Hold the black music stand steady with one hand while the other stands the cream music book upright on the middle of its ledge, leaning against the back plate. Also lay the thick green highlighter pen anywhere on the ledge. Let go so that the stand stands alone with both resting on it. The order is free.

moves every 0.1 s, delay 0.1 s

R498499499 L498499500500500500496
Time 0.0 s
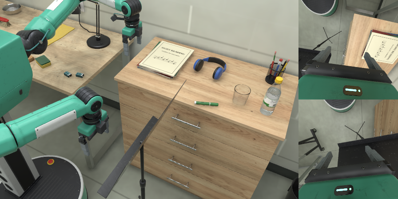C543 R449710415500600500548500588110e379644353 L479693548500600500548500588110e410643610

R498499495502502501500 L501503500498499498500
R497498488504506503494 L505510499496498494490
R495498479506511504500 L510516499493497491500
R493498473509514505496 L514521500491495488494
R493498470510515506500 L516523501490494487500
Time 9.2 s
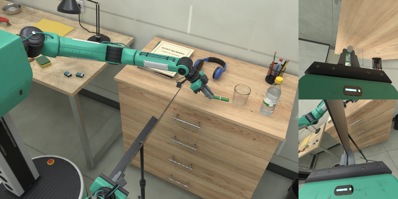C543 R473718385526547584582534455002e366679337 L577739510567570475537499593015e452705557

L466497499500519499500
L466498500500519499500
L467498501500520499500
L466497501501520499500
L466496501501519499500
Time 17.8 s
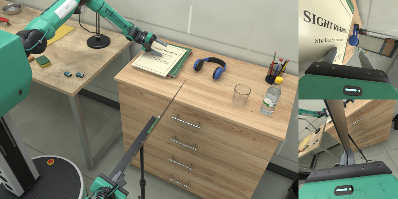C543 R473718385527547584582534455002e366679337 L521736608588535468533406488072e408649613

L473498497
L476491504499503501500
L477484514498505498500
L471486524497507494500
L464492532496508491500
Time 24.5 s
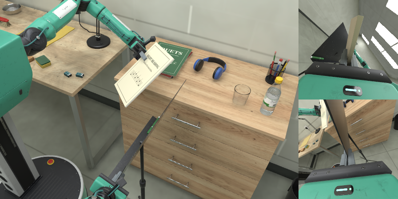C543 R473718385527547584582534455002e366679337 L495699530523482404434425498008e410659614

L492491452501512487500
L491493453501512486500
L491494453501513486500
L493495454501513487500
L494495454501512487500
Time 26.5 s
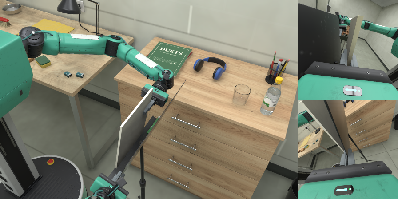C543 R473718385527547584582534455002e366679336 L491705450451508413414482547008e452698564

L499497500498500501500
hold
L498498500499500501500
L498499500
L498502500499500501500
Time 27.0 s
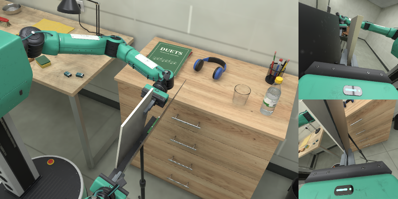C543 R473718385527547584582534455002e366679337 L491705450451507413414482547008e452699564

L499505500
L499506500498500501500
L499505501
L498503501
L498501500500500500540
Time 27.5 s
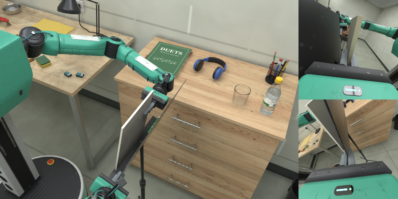C543 R473718385527547584582534455002e366679337 L491709450451506413414482548008e451700563

L498501500500500500540
L499500500500500501540
L499499500500500501540
L498498500499500500540
L498499500499500500527
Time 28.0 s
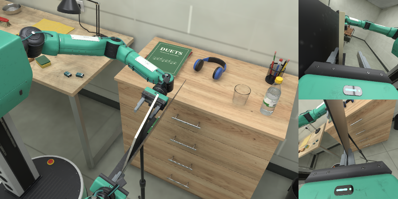C543 R473718385527547584582534455002e366680337 L491709449451506413414481547071e451701563

hold
hold
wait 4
L498499501
hold
L499499501
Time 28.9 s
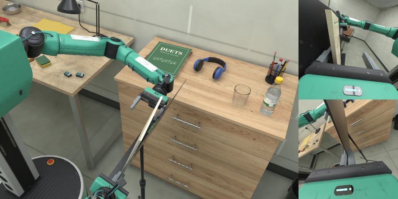C543 R473718385527547584582534455002e366680337 L491709450451505413414481547098e451701563

hold
hold
L505499512
L512498526e500493505
L517495539
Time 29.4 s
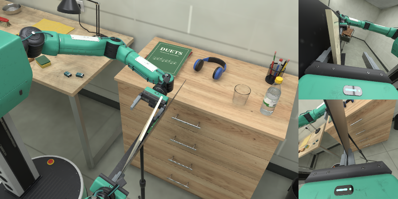C543 R473718385527547584582534455002e366680337 L492709451451505413414481548098e451701564

L516491543501499499500
L499480534502494499500
L479470518503489498500
L469468496504486497500
L471472475505485497500
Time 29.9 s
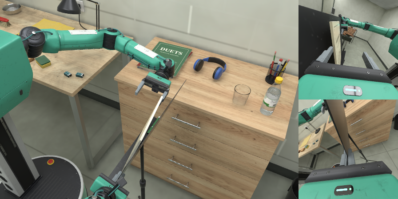C543 R473718386527547584582534455002e366679337 L495702468459508409410482539098e445693579

L477480459505486498500
L483486453504488498500
L495493456503490498500e515496482
L507498463502492499500
L515503474
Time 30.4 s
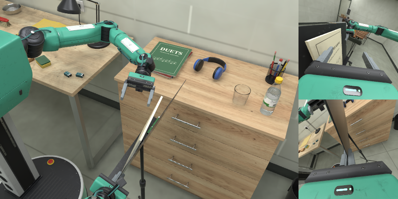C543 R473718385527547584582534455002e366680337 L484693450481517403403484516098e445687582

L518506484
L516504491
L511502494
L505501497
hold
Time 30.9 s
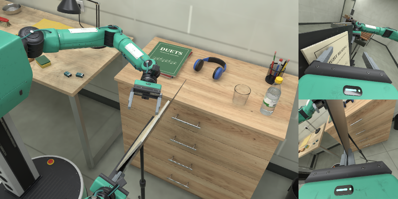C543 R473718385527547584582534455002e366680337 L493695441485518403402483512098e450689573

hold
hold
L489496508
R499499500500500500540 L478492518
R498498500500500500540e502496502 L471485532
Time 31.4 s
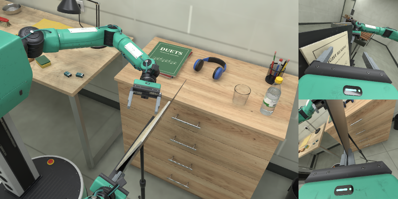C543 R473718386527547584582534455004e366680337 L490694443485518403402484512098e449689574

R498498500500500500536e504497503 L470480542
L474481549
R498498498 L479485550
R496494489 L484487546
R493487478 L488488540
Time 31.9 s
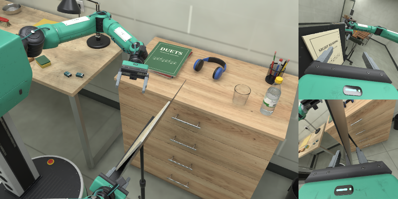C543 R473717385527547584582534455051e366678337 L478686467486518403402484511098e435680595

R489480467 L491491529
R485477461 L493493519
R478476463 L495495509
R472478470
R469481477
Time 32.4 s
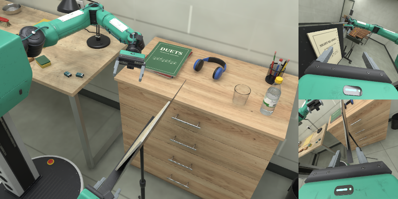C543 R465707368527547584582534455051e359674331 L476683478485518403402484512098e425673605

R471486485e476491486 L499499500
R476490490
R482492494
R490496497
hold
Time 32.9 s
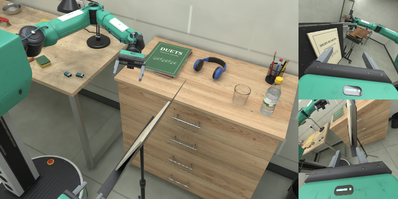C543 R453701362527547584582534454051e346670324 L476683478485518403402484512098e425673605

hold
hold
hold
hold
hold
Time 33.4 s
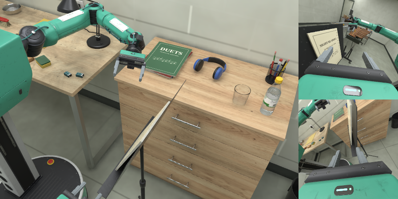C543 R453701362527547584582534455051e345670324 L476683478485518403402484512098e425673605

hold
hold
hold
hold
hold
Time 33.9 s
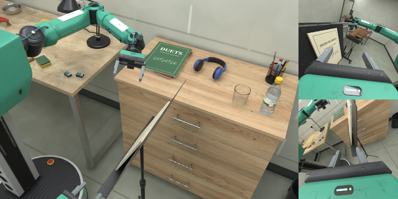C543 R453701362527547584582534455051e345670324 L476683478485518403402484512098e425673604

done
